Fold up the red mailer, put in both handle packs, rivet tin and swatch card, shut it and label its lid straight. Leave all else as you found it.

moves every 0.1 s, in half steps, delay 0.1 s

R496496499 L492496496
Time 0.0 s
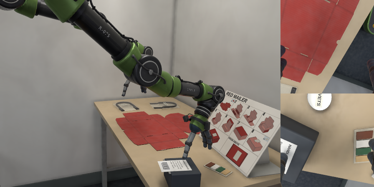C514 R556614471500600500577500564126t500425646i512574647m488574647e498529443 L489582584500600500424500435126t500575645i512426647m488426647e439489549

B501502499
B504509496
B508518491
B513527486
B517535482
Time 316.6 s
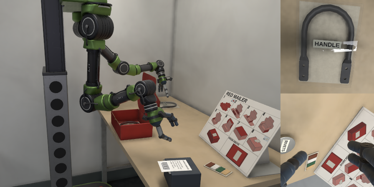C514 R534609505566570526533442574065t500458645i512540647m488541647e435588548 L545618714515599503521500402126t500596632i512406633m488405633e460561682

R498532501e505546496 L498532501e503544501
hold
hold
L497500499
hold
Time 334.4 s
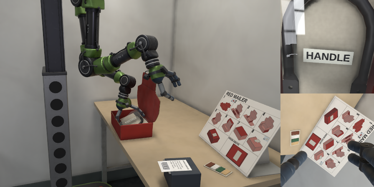C514 R534560505566570526533442574065t500458645i512540647m488541647e436541548 L484626585537593501411536472126t500585639i512417641m488417641e413541639

Lt500493503i500506503m500504502
Lt500501499i500499499m500499499
Lt500501499i500499499m500499499
hold
hold
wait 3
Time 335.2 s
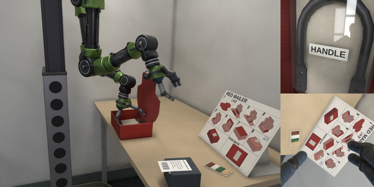C514 R534560505566570526533442574065t500458645i512540647m488541647e436541548 L484626585537593501411536472126t500587637i512415640m488415639e413541639

hold
Lt500501500
R497502499498498501500t500495500i500505500m500505500 L498490501
R499512496495494504500 L496472501
R499526492491488505500m500504500 L496446501
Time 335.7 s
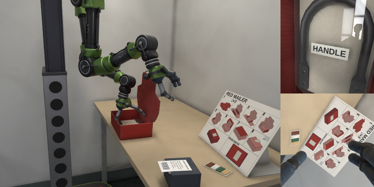C514 R534561504566571526532442575072t500455646i512544647m488544647e436541548 L484625585537593501411536471126t500587637i512415640m488415639e413541639

R503538489486482509500 L496420501
R504548486485480511500 L494404502500498500500
R503552484483478512500 L490394503502494499500
R503556484481476512500 L480406517503490501500
R505556484481476512500 L468434544503490501500i500497498m500498499
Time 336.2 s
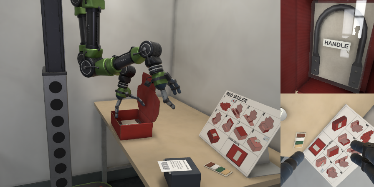C514 R535571501556578527525453585075t500454645i512545647m488545647e438541546 L483606586537593502412536469126t500588637i512415640m488415639e409541642

R505556484481476512500 L457464570503492501500t500501500m500497499
R505554484481476512500 L453486591502494499500t500502499i500497498m500497498
R503554484481476512500 L453494597i500498499m500498499
R503554484481476512500 L455498601500496500500
R505554482481476512500 L455500601
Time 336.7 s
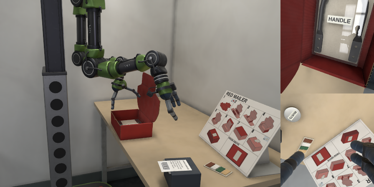C514 R537583498544586525513467593075t500454645i512545647m488545647e441542544 L474602603537593504413536466126t500589636i512412638m488412638e395541651

R505556482481476512500 L457502602m500499500
R505556482481476512500 L457502602
R503556484481478512500 L457502602
R505554484481478512500 L457502602
R505554484481476512500 L457504602
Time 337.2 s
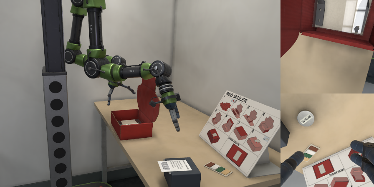C514 R538594494533592520500478598075t500454645i512545647m488545647e444542543 L467602622536593504413535465126t500590636i512411637m488411637e382538654

R505556484481476512500 L458504604
R503556484481476512500 L458504604
R505556484480476511500 L459504601
R505556484480476511500 L459504601
R504552486482478510500 L463502594
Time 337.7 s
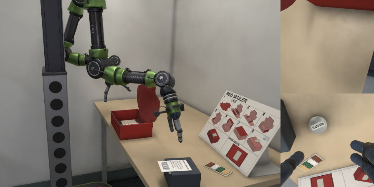C514 R539607490520597511482492598075t500454645i512545647m488545647e448542540 L458603645537593504413536465126t500590636i512411637m488411637e368534642

R503542489484482509500 L469502579
R502528493490488507500 L480500555
L489500531
L494500514
R498500501
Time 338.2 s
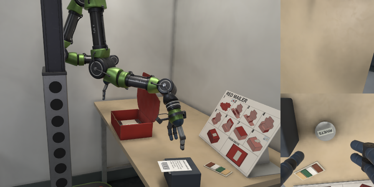C514 R539613489514599506474498597075t500454645i512545647m488545647e450541539 L454603656537593504413536465126t500590636i512411637m488411637e368533633

hold
hold
R498516501497500503500
R498534501495500510500
R500558500492500515500
R502574499492500520500
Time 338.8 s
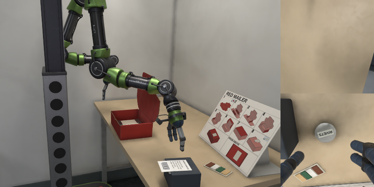C514 R539617489511599504474499597075t500454645i512545647m488545647e453541538 L454603657537593505413536465126t500590636i512411637m488411637e368533633

R500584500493500519500
R503586501495500516500
R500572500
R498554501
R498532501
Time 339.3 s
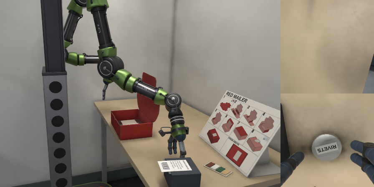C514 R540632488500600501475500597075t500454645i512545647m488545647e462540535 L454603657536593505413536465126t500590636i512411637m488411637e368533633

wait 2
L498500501
hold
R498498501
Rt500505500i500495500m500495500
hold
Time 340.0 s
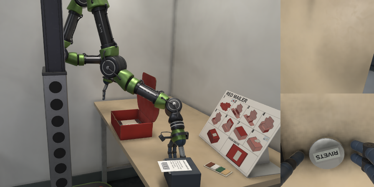C514 R540636489500600500475500597075t500454645i512545647m488545647e465539534 L454603657536593505413536465126t500590636i512411637m488411637e368533633

Rt500505500i500495500m500495500
Rt500505500i500495500m500495500
Rt500505500i500495500m500495500
Rt500505500i500495500m500495500
Rt500505500i500495500m500495500
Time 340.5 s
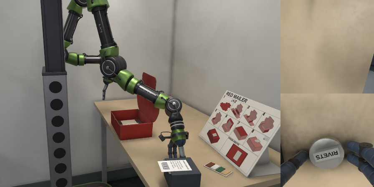C514 R540636489500600500475500597061t500461646i512538647m488538647e465539534 L454603657536593505413536465126t500590636i512411637m488411637e368533633

Rt500505500i500495500m500495500
Rt500505500i500495500m500495500
Rt500505500i500495500m500495500
Rt500501500i500499500m500499500
Rt500506499i500496499m500496499
Rt500511497i500492498m500492498
Rt500514497i500489498m500490498
Rm500490498
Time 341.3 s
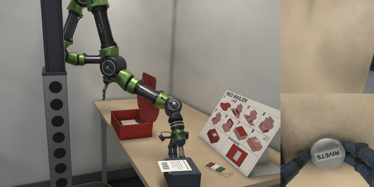C514 R539636489500600500475500597048t500467645i512533646m488532647e465539534 L454603657536593505413536465126t500590636i512411637m488411637e368533633

Rt500514497i500489498m500489498
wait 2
R498474501
R499448503
R492414509
R483394518
R467392540499500498500
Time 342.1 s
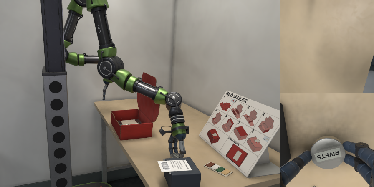C514 R539625490500600500475500597048t500468645i512533646m488532647e458540537 L454603656536593505413536465126t500590636i512411637m488411637e368533633

R451404562
R435430586501500497500
R427452599
R420472605
R417484607502500499500
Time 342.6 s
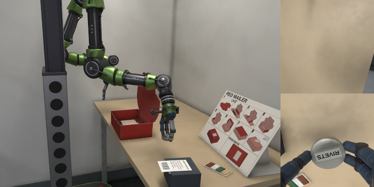C514 R527611506502600500475500597048t500468645i512533646m488532647e439541544 L454603657536593505413536465126t500590636i512411637m488411637e368533633

R417492607
R417496608502500499500
R420498610
R422498611501500497500
R427500614
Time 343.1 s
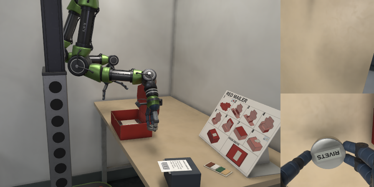C514 R511609529503600500475501597048t500468645i512533646m488532647e420538541 L454603657537593505413536465126t500590636i512411637m488411637e368533633

R432500616
R437502619
R442504620
R447508622
R449508623
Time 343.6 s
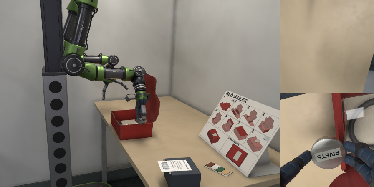C514 R498610553504600500475501597048t500468645i512533646m488532647e419537527 L454603657537593505413536465126t500590636i512411637m488411637e368533633

R448510626
R448512626503500503500
R450522625502500506500
R453534622
R456550617500500506500
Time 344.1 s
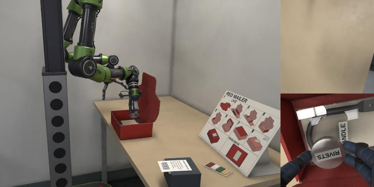C514 R488613579503600500475501597048t500468645i512533646m488532647e433540527 L454603657537593505413536465126t500590636i512411637m488411637e368533633

R456562606500500506500
R466564582
R474556557
R484538530
hold
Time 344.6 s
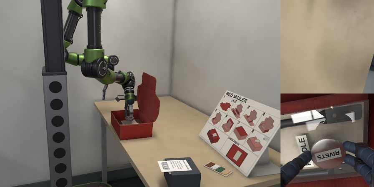C514 R481625595500600499474501597048t500468645i512533646m488532647e442541538 L454603657536593505413536465126t500590636i512411637m488411637e368533633

hold
hold
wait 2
R500500500
R502500499
hold
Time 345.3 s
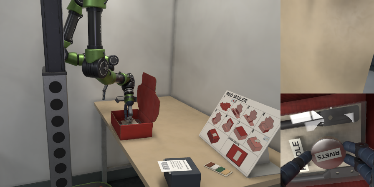C514 R481626595500600500475500597048t500468645i512533646m488532647e442542538 L454603657537593505413536465126t500590636i512411637m488411637e368533633

hold
R500500500
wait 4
R499504498
R499506498
R499508498
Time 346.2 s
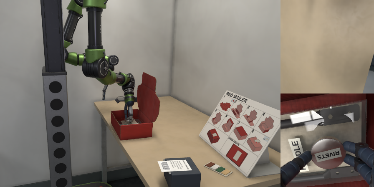C514 R481626595500600500474500597048t500468645i512533646m488532647e442542539 L454603657537593505413536465126t500590636i512411637m488411637e368533633

R500508500
R500508500
R499498498
hold
hold
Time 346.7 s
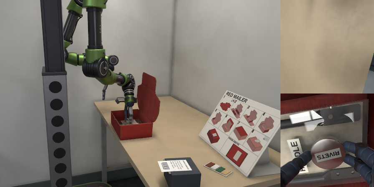C514 R481627595500600500474500597047t500468645i512532646m488532646e442542539 L454603657537593505413536465126t500590636i512411637m488411637e368533633

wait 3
R498500501t500510498i500492499m500492499
Rt500503500i500497500m500497500
Rt500499500i500501500m500501500
Rt500498500i500502500m500502500
Rt500497500i500503500m500503500
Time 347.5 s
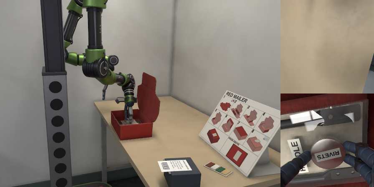C514 R481627595500600500475500597050t500466645i512534647m488533647e443542539 L454603657537593505413536465126t500590636i512411637m488411637e368533633

R499500498t500496500i500504500m500504500
Rt500489500i500510500m500510500
hold
Rt500493500
hold
Ri500501500
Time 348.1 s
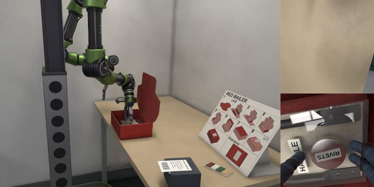C514 R481627595500600500475500597071t500455645i512543647m488543647e442542539 L454603657537593505413536465126t500590636i512411637m488411637e368533633

hold
R500496500
R500478500
R501458496
R507440475501504497500
R515434449503508495500
R524440423504514492500
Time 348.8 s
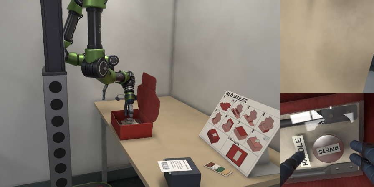C514 R482621594500600500475500597072t500455646i512544647m488544647e441541537 L454603657537593505413536465126t500590636i512411637m488411637e368533633

R529446407503518491500
R535454399503522491500
R536460396503526491500
R538468395503530491500
R537474394505532490500
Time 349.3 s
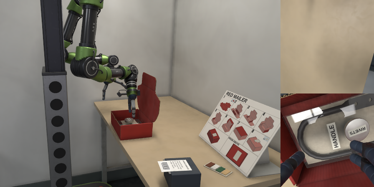C514 R488610576506600503488498599073t500455646i512544647m488544647e431539525 L454603657537593505413536465126t500590636i512411637m488411637e368533633

R537480392505532490500
R534484388505532490500
R534488388505532490500
R532490391505532490500
R529494407505526490500
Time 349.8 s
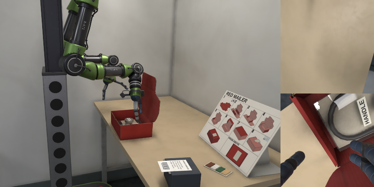C514 R496606552514599506512493599073t500455646i512544647m488544647e414536529 L454603657537593505413536465126t500590636i512411637m488411637e368533633

R523496428504520492500
R514498458501512496500
R506500479
hold
hold
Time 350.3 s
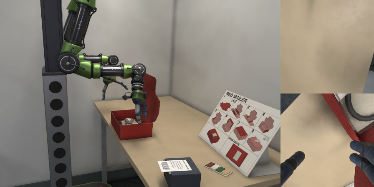C514 R500605540518598506523490597073t500455646i512544647m488544647e411535535 L454603657537593505413536465126t500590636i512411637m488411637e368533633

hold
hold
L499500503
L496500506 B500497500
L494500513 B500494500
L491500518 B501491500
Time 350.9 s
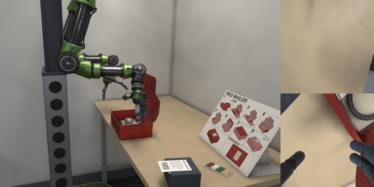C514 R500605540518598506523490597073t500455646i512544647m488544647e411535534 L454603657537593505413536465126t500590636i512411637m488411637e368533632

L490498520 B501488500
L487498525 B501486500
L486498528 B501485500
L484500530 B501486500
L483500533 B501486500
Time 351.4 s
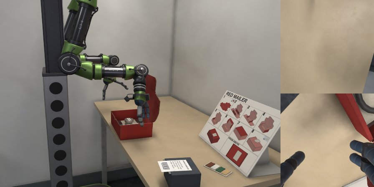C514 R504605533518598506523490597073t500455646i512544647m488544647e415535527 L454603656537593505413536465126t500590636i512411637m488411637e373533620

L485500532 B501488500
L488500527 B501489500
L490500520 B501492500
L494500513 B500495501
L496500508
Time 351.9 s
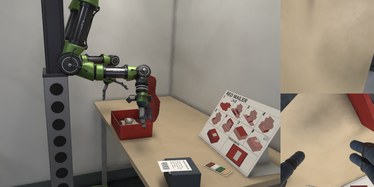C514 R506605528518598506523490597073t500455646i512544647m488544647e417535523 L454603656537593505413536465126t500590636i512411637m488411637e378533613

hold
hold
hold
hold
hold
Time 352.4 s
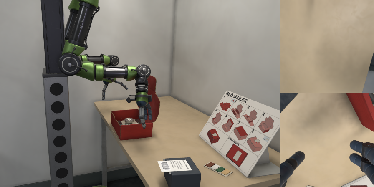C514 R506605528518598506523490597073t500455646i512544647m488544647e417535523 L453603657537593505413536465126t500590636i512411637m488411637e378533612

L514504506
L530512516
L551520528
L567526537
L577528543
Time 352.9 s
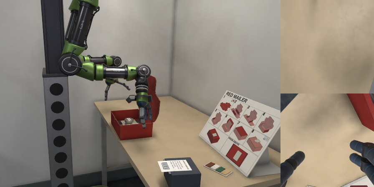C514 R506605528518598506523490597073t500455646i512544647m488544647e417535523 L460606660537593505413536465126t500590636i512411637m488411637e384536616

L578528540
L565522534
L550518524
L530510514
L513504506
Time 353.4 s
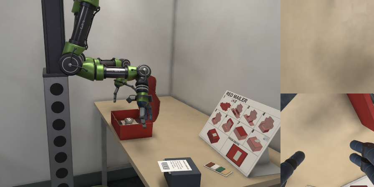C514 R506605528518598506523490597073t500455646i512544647m488544647e417535523 L473611667536593505413536465126t500590636i512411637m488411637e396540625

hold
hold
hold
hold
L499500503 B500499500
L497500505 B500498500
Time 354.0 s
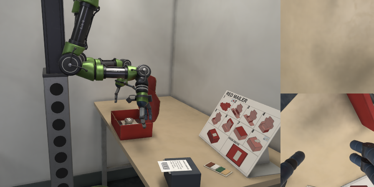C514 R506605528518598506523490597073t500455646i512544647m488544647e417535523 L474611667537593505413536465126t500590636i512411637m488411637e397540625

L496500506 B500497500
L496498508 B500496500
L494498508 B500495500
L493498511 B501494500
L492500513 B501493500
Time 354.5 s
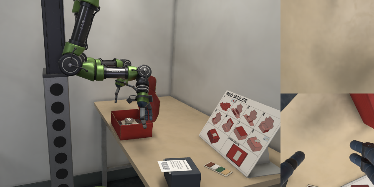C514 R507605526518598506523490597073t500455646i512544647m488544647e418535521 L474611667537593505413536465126t500590636i512411637m488411637e398540623

L491500518 B501492500
L491500518 B500492500
L490498520 B500491500
L488498521 B501490500
L486498523 B501489500
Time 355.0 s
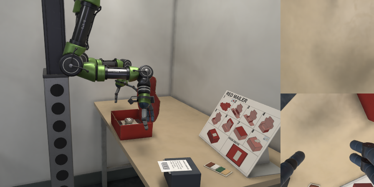C514 R508605523518598506523490597073t500455646i512544647m488544647e419535518 L474611667537593505413536465126t500590636i512411637m488411637e400540619

L486500523 B501489500
L487500525 B501488500
L486500528 B501487500
L484500530 B501487500
L484498530 B501486500
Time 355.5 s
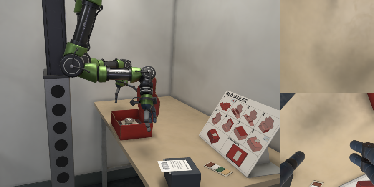C514 R511605516518598506523490597073t500455646i512544647m488544647e422535511 L474611667537593505413536465126t500590636i512411637m488411637e406541613

L483498531 B501485500
L483498533 B501485500
L481500533 B501485499
L482500535 B501484499
L481500538 B501483500
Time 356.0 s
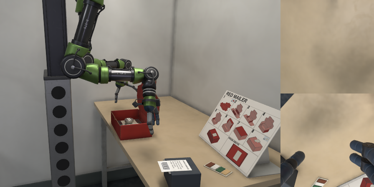C514 R515605509518598506523490597073t500455646i512544647m488544647e426535504 L474611666537593504413536465126t500590636i512411637m488411637e412541606

L481498538 B501483500
L481498538 B501483500
L481498538 B501483500
L479500538 B501483500
L479500540 B501482500
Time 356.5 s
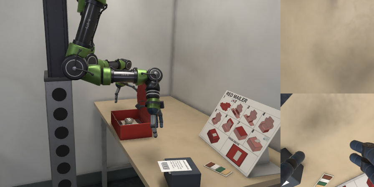C514 R518605501518598506523490597073t500455646i512544647m488544647e429535495 L474611666537593505413536465126t500590636i512411637m488411637e419541601

L479500540 B502482500
L479498540 B502482500
L479498540 B501482500
L479498540 B501482500
L479498540 B501482500
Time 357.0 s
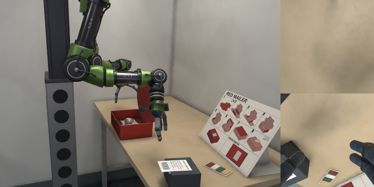C514 R523605492518598506523490597073t500455646i512544647m488544647e433535487 L474611666537593504413536465126t500590636i512411637m488411637e426542596

L479500538 B501482500
L479500540 B501482500
L479500540 B501482499
L479498540 B501482499
L481498538 B501483500
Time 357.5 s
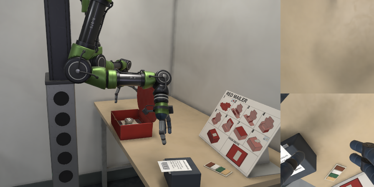C514 R526605484518598506523490597073t500455646i512544647m488544647e437535478 L474611666537593504413536465126t500590636i512411637m488411637e432542592

L480498536 B502483500
L480500536 B502484500
L481500538 B501484500
L482498535 B501485500
L482498535 B501485500
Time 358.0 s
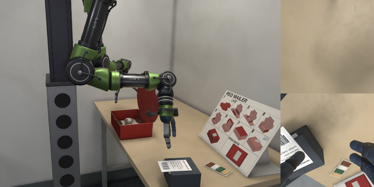C514 R530605477518598506523490597073t500455646i512544647m488544647e440535472 L474611666537593504413536465126t500590636i512411637m488411637e437541590

L483498533 B501485500
L483500531 B501485500
L484498528 B501486500
L484498528 B501487500
L486498528 B501488500
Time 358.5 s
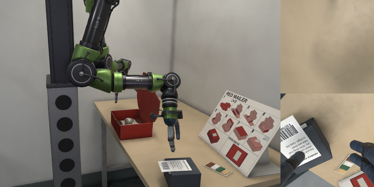C514 R533605470518598506523490597073t500455646i512544647m488544647e444535465 L474611666537593505413536465126t500590636i512411637m488411637e441541589

L486498528 B501489500
L486500523500498500500 B500489500
L486500523 B500490500
L488498521 B501491500
L488498516 B501492499
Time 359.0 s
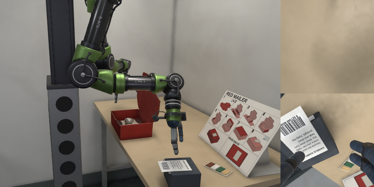C514 R535605464518598506523490597073t500455646i512544647m488544647e446535459 L474611666537593505414536465126t500590636i512411637m488411637e445540588

L490498516 B500492499
L492498515 B500493500
L492498513 B501494501
L491498511 B501495500
L494500508 B500496500
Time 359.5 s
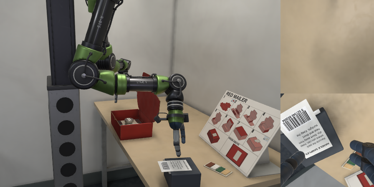C514 R537605461518598506523490597073t500455646i512544647m488544647e448535456 L474611667537593505414536465126t500590636i512411637m488411637e447539588

L496500508 B500497500
L496498506 B500497500
hold
hold
hold
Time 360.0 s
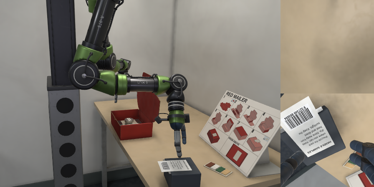C514 R537605460518598506523490597073t500455646i512544647m488544647e448535455 L474611667537593505414536465126t500590636i512411637m488411637e447539588

hold
Rt500498500i500502500m500502500
Rt500491502i500509502m500509502
Rt500481502i500519502m500517502
Rt500475500i500521501m500525500
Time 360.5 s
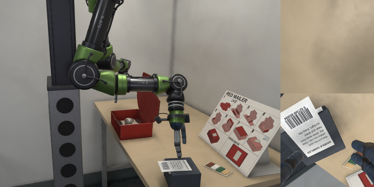C514 R537605460518598506523490597090t500445647i512553648m488552648e448535455 L474611667537593505414536465126t500590636i512411637m488411637e447539588

Rt500482499i500521498m500518499
Rt500488498m500514498
hold
hold
hold
R518500505502508499500t500508500i500492500m500491500
